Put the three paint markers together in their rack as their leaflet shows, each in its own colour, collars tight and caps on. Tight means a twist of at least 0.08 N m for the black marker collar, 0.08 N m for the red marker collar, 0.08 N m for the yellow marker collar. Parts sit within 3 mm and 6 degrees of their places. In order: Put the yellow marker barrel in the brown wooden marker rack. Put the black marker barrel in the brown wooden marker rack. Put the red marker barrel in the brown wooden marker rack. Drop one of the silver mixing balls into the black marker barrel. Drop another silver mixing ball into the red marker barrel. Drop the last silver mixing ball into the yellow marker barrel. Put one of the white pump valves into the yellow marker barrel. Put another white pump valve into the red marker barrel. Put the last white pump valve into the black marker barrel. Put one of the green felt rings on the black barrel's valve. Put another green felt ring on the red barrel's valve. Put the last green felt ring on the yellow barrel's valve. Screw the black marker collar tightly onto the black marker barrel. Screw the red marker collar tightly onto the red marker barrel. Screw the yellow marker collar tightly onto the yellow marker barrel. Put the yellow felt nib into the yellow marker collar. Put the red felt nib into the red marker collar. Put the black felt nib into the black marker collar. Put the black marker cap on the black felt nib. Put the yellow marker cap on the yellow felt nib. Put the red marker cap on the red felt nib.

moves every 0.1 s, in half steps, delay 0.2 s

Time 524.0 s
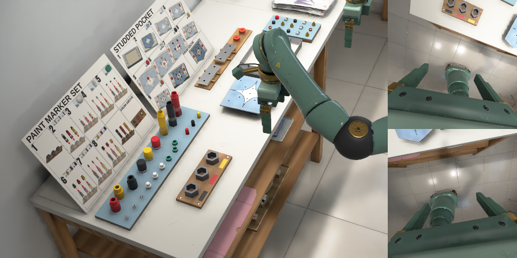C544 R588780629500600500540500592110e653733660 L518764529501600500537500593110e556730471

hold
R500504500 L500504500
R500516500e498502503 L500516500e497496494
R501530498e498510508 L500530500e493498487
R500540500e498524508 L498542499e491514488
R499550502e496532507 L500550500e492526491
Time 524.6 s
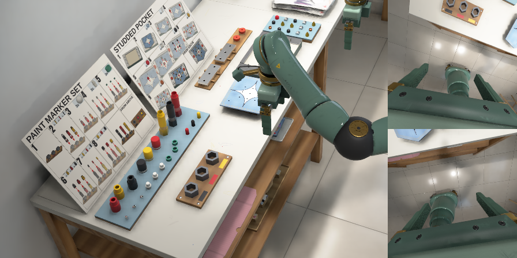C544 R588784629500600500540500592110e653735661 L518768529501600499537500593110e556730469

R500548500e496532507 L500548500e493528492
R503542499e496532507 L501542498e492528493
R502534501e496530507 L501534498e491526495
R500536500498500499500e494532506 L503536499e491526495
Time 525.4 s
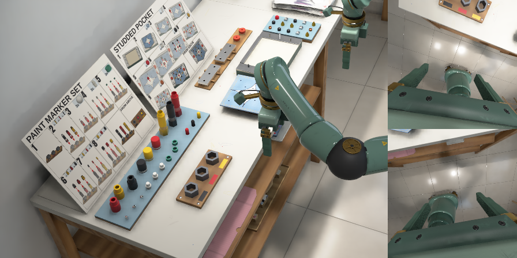C544 R588803629500600500540500592110e651749664 L518787529501600500537500593110e552742466

R501538498e493534508 L503536499e491530495
R503532499e495528509 L503530499e491524495
R503522499502500501500e495526509 L503522499e491518495
Re497514505 Le495506497
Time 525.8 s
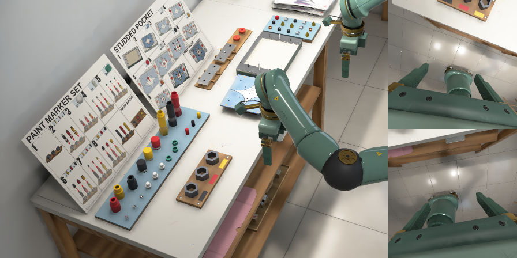C544 R588812629500600500540500592110e650756666 L518796529501600500537500593110e550748464

L503498499
hold
hold
hold
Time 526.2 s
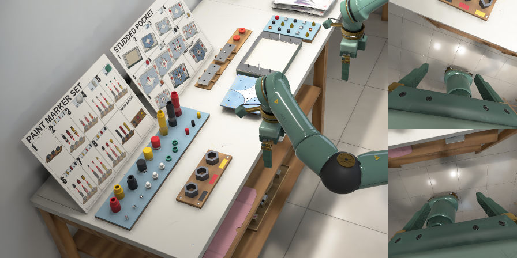C544 R588812629500600501540500592110e650758667 L518796529501600500537500593110e549749464

hold
hold
B502500499
B503500499
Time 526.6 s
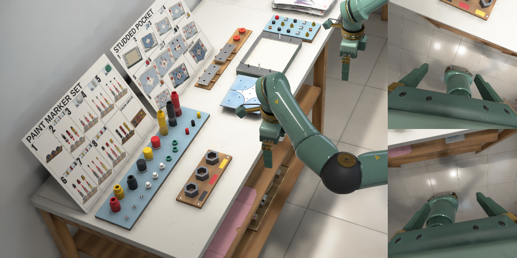C544 R588813629500600500540500592110e650758667 L518797529501600500537500593110e549749464

B504501499
B506501498
B508501498
B509501497
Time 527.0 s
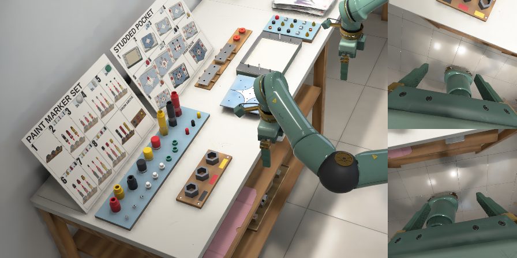C544 R587813630500600500540499592110e649758667 L516797530501600500537500593110e547749465

B510501496
B511502496
B512502496
B514502496
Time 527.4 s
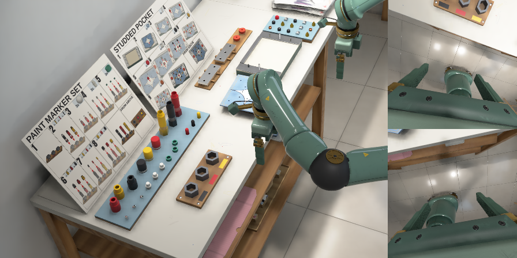C544 R583813632500600500541500591110e646758669 L512797533501600500538500592110e542749467

L500500500 B515502496
B516502495
B517502494
B518502494
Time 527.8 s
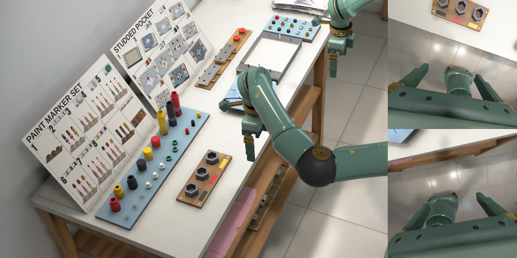C544 R578813635500600500542500591110e641758671 L506797537501600500540500592110e535749471

B519503494
B520503494
B521503493
B521503493
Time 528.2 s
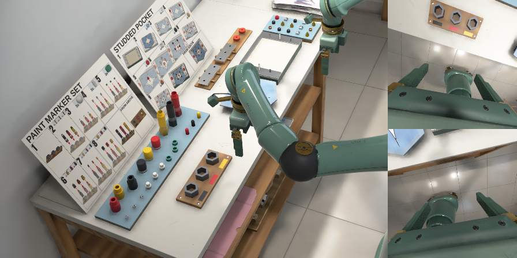C544 R572813639500600500544500590110e636758674 L498797542501600500541500591110e526749476

B522503493
B523503493
B523503492
B524503492
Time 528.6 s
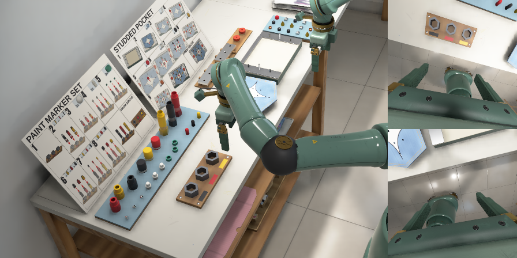C544 R565813644500600500546500589110e630758677 L489797549501600500543500590110e515749482

B524503492
B524503492
B524503492
B525503492
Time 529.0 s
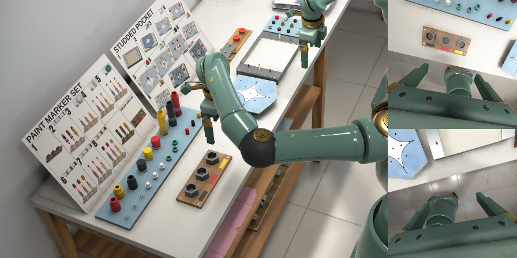C544 R558813649500600500548500588110e623758681 L479797557501600500546500589110e504749489

B525503492
B525503492
B524503492
B524504492
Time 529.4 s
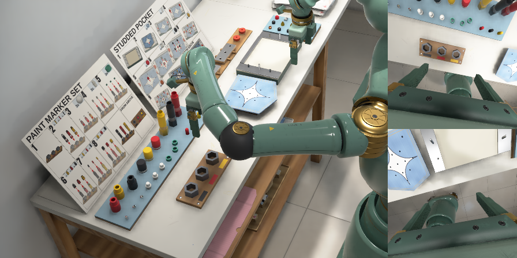C544 R550813655500600500550500586110e616758686 L469797565501600499548500588110e493749496

B524504493
B523503493
B522503493
B523503492
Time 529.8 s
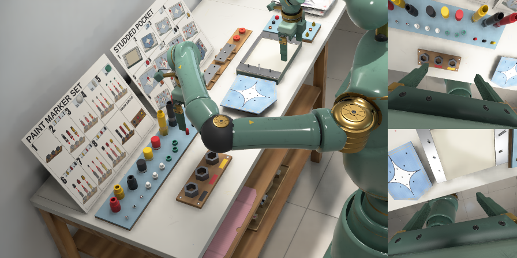C544 R543813661500600500552499585110e610758690 L460797572501600499550500587110e482749503

B522503493
B521503494
B520502493
B519502493
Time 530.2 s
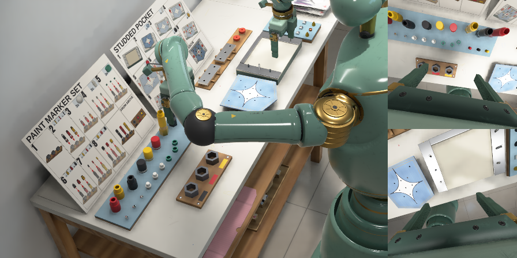C544 R537813666500600500554500584110e604758694 L451797579501600499552500586110e472749510

B518502494
B518502495
B517503495
B515503495
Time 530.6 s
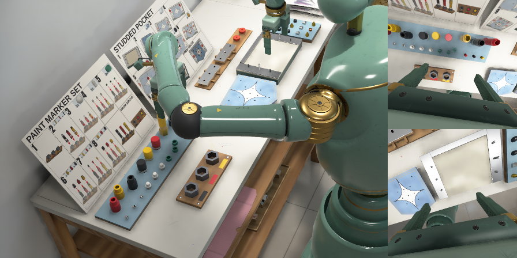C544 R532813671500600500556500583110e599758697 L445797586501600499553500585110e464749516

B514502495
B513501496
B511501496
B510501497
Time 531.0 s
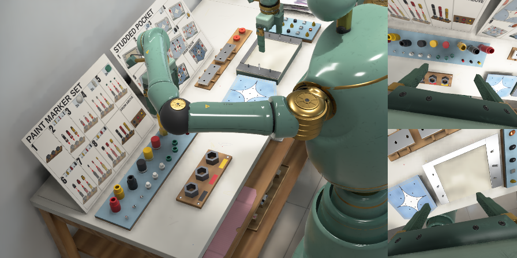C544 R527813675500600500557500582110e596758700 L439797591501600499554500584110e457749521

B509501497
B508501497
B506501498
B504501499
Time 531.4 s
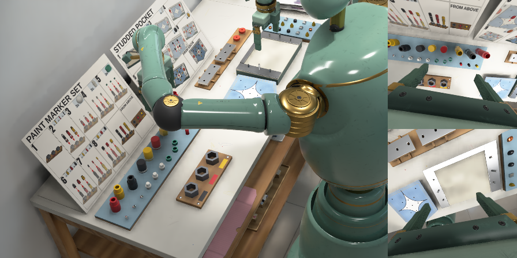C544 R525813678500600500558500582110e593758702 L436797594501600499555500583110e453749524

B503501499
hold
hold
hold
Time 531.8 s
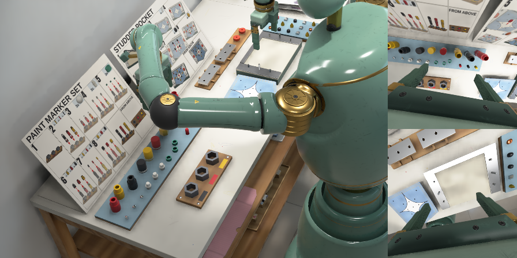C544 R524813678500600500558500582110e592758702 L435797595501600499556500583110e452749525

hold
hold
hold
hold
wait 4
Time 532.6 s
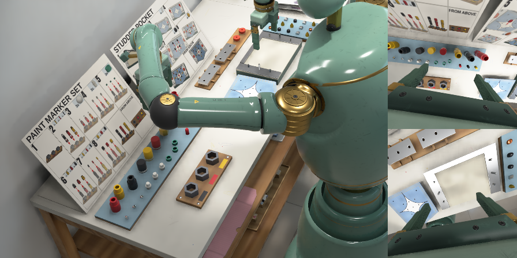C544 R524813678500600500558500582110e592758702 L435797595501600499556500583110e452749525

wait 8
L500504500500500500460
L500512504500500500460
L497524510500500500460
L495534513
L496544516
L494552519502500501460
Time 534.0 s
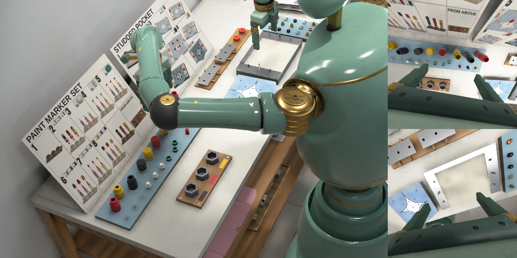C544 R524813678500600500558500582110e593758702 L434801597501600499556500583102e452752527

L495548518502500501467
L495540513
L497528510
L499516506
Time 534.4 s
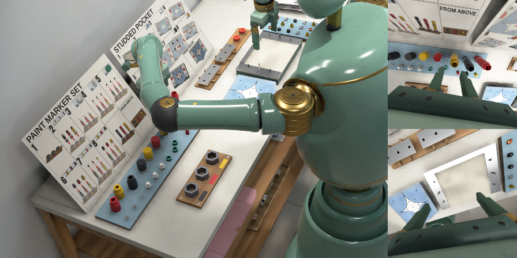C544 R524813678500600500558500582110e592758702 L433812601501600500555500583037e451758531

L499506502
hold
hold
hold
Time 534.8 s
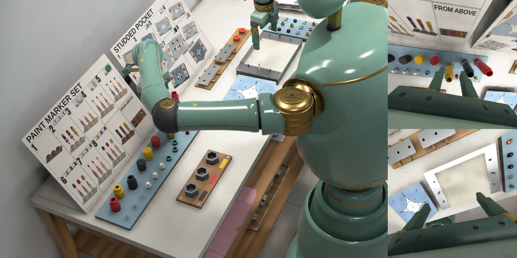C544 R524813678500600500558500582110e593758702 L432815602501600500556500583037e452759532

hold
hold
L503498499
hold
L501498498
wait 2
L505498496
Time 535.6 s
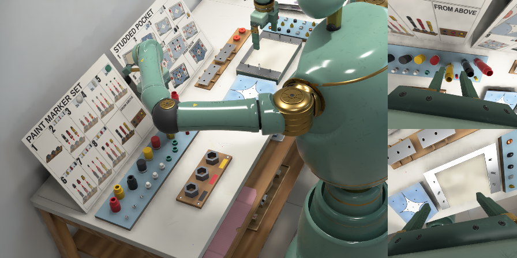C544 R524813678500600500558500582110e593758702 L432815602501600500556500583037e452759531

L511500493
L520502486498500499500
L524504482
L523514483
L520528486
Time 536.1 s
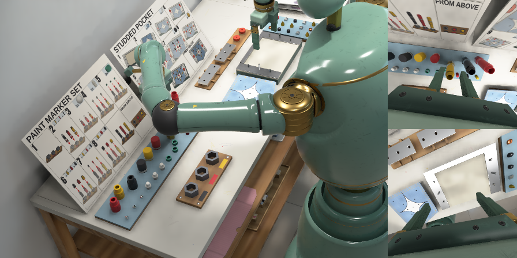C544 R524813678500600500558500582110e593758702 L435815600501600499556500583037e451759528

L512538491
L504540498
L500538500
L501534498
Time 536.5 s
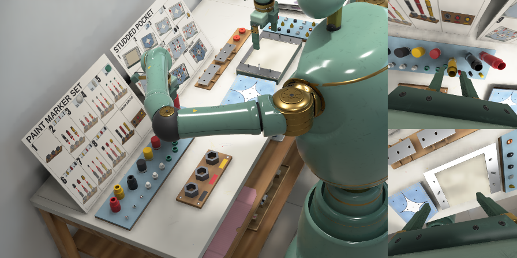C544 R524813678500600500558500582110e593758702 L439822597501600499555500583037e451763526

L503524499
L501514498
L500506500
hold
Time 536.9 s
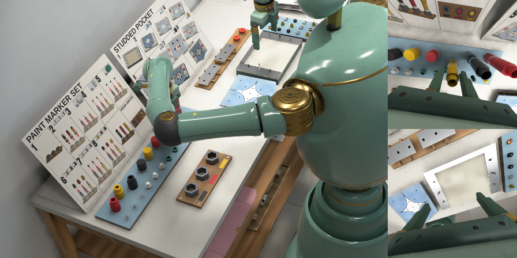C544 R524813678500600500558500582110e593758702 L439829597501600499556500583037e452766526

hold
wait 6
L501498498500500500463
hold
hold
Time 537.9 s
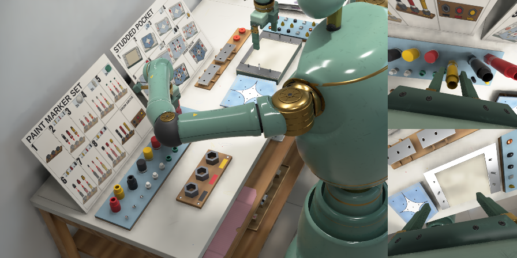C544 R524813678500600500558500582110e593758702 L439829597501600499556500583037e452766526

hold
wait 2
L502492501
L502484501
L500470500
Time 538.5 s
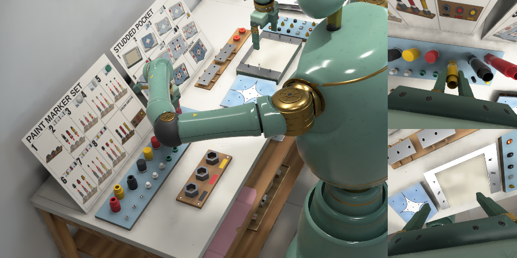C544 R524813678500600500558500582110e592758702 L439829597501600499556500583024e452766526

L501460498
L509450492499498502500
L520444481499496502500
L537458468500494500500
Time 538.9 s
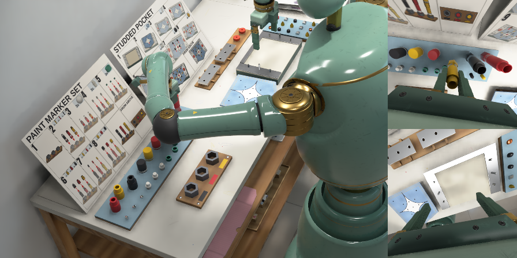C544 R524813678500600500558500582110e592758702 L439820597500600499555501584024e451761525

L551478455501492498500
L555492451500490500500
L558498450498490499500
L558500450499490497500
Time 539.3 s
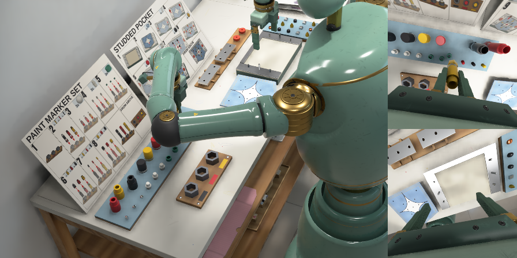C544 R524813678500600500558500582110e593758702 L449814588499600500550500587024e452757515

L556500449499488497500
L556500449498488499500
L558500450498490499500
L554504453499490497500
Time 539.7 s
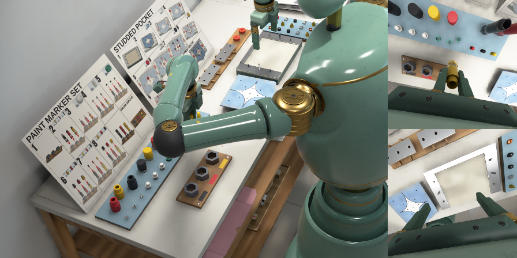C544 R524813678500600500558500582110e593758702 L461814577500600500542500591024e454756505

L550512457499492497500
L536524470498494499500
L519532483
L508528493
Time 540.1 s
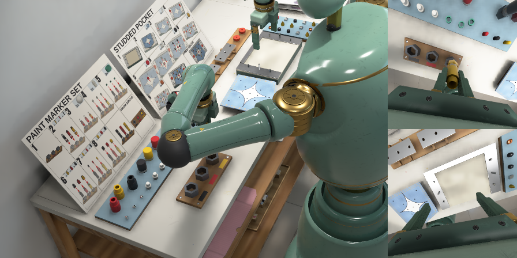C544 R524813678500600500558500582110e593758702 L471817568500600499537501593024e457757498

L504518498
L500508500
hold
hold
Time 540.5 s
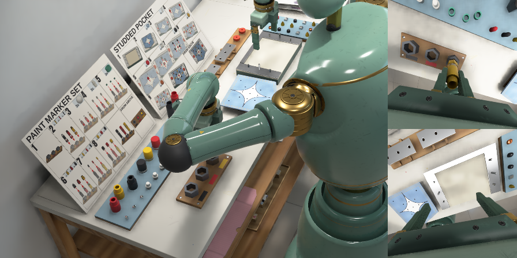C544 R524813678500600500558500582110e593758702 L472822567501600499537501593024e457759497

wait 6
L501502498
L501506498
L503506499
L503504499502502501500
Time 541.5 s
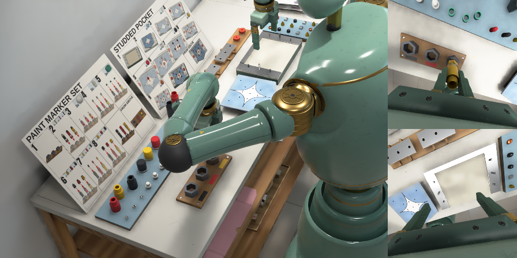C544 R524813678500600500558500582110e593758702 L472822567501600499537501593024e457759497

L501502498
L501500498500500500500
hold
hold
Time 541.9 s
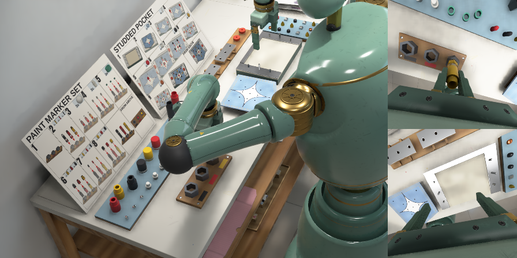C544 R524813678500600500558500582110e593758702 L472823567500600500537500593024e457760497

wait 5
L500500500
L499502502
hold
hold
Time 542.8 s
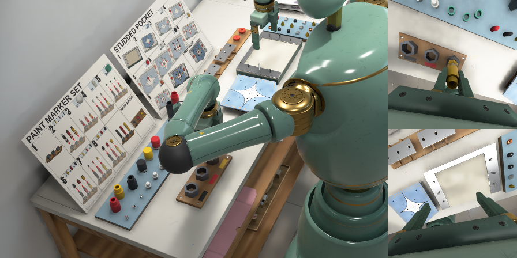C544 R524813678500600500558500582110e593758702 L472823567500600499537500593024e457760497

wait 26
L501498498
L502500497
hold
L503502499
L502504501
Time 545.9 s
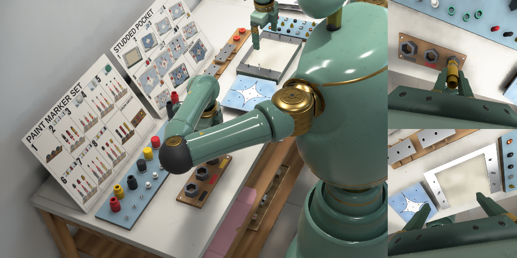C544 R524813678500600500558500582110e593758702 L472824567500600499537500593024e457760497

L500506500
L500508500
L501508498
hold
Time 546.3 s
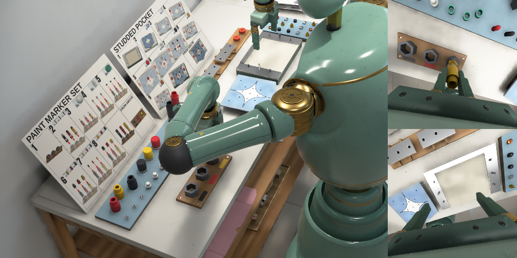C544 R524813678500600500558500582110e593758702 L472825567500600499537500593024e457761497

hold
L500500500
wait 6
L501502498
L501504498
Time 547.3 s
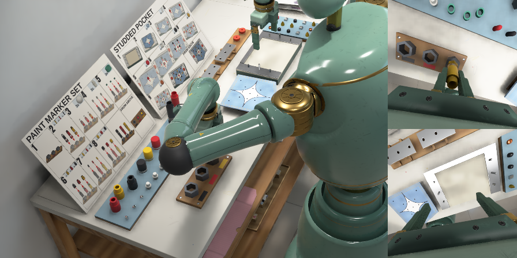C544 R524813678500600500558500582110e593758702 L472826567500600499537500593024e457761497

L501508498
L503510499
L501510498
L501508498
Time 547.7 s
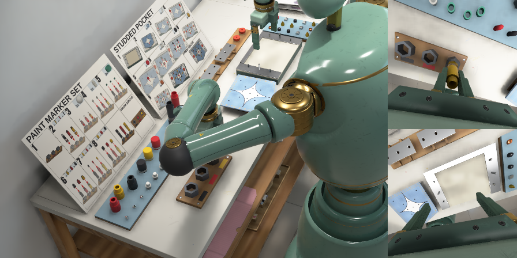C544 R524813678500600500558500582110e593758702 L472828567500600500537500593024e457762497

L501506498
L501504498
L501504498
L500504500
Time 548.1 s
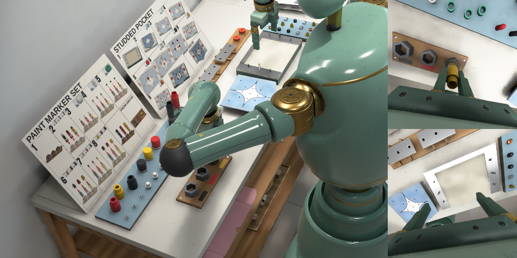C544 R524813678500600500558500582110e593758702 L472829567500600500537500593024e457763497

L500506500
hold
L501506498
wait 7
L501504498500498500514
L501500498500498500513
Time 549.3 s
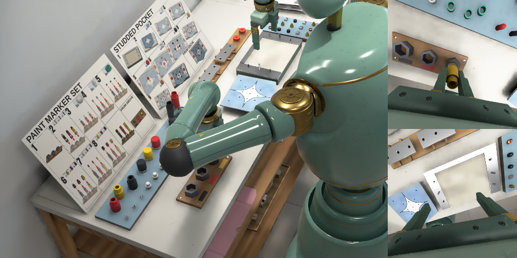C544 R524813678500600500558500582110e592758702 L472829567500600499537500593024e457763497

L502498501500500500500
hold
hold
hold
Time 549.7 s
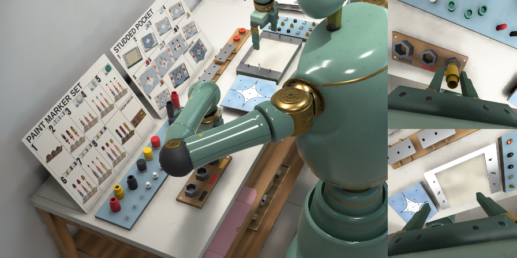C544 R524813678500600500558500582110e592758702 L472829567500600499537501593037e457763498

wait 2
L501492498
L501482498
L500468500
L500454500
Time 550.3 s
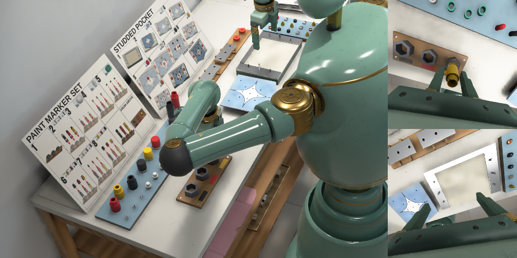C544 R524813678500600500558500582110e593758702 L472827567500600499537500593037e457762497

L500436500
L494428506
L476440530
L458462559
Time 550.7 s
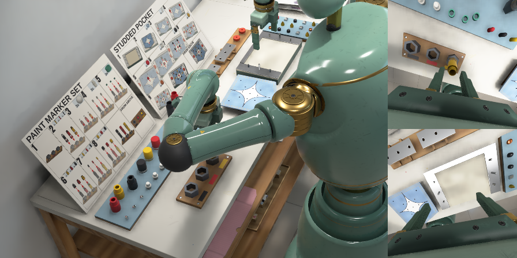C544 R524813678500600500558500582110e593758702 L472814568500600500537500593037e457755497

L447482573500502500500
L442494578
L441498579500502500500
L443500580
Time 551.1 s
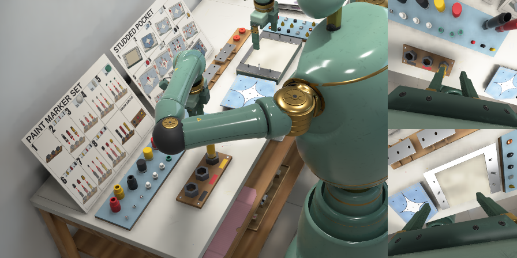C544 R524813678500600500558499582110e592758702 L461809582501600499538500593037e453753511

L443500580
L443500580501502503500
L447500573
L453504563
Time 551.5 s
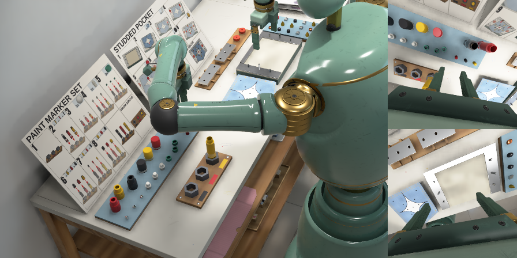C544 R524813678500600500558499582110e592758702 L448809600501600498539501592037e452753528

L464518547
L476528530
L487526515
L495520504502502501500
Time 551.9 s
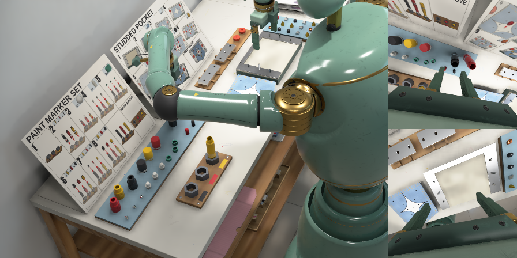C544 R524813678500600500558499582110e592758702 L440812611501600498539501592037e453756540

L500510500
L501504498
hold
hold
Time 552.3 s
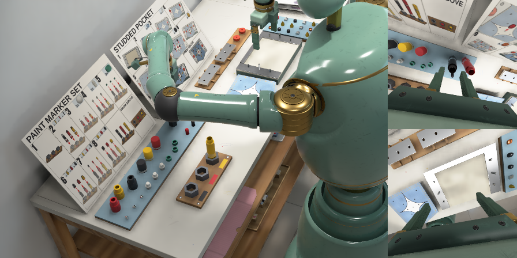C544 R524813678500600500558500582110e593758702 L440815612501600499540501592037e453758541

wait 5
L501506498
L503514499
L503528499
L502540501
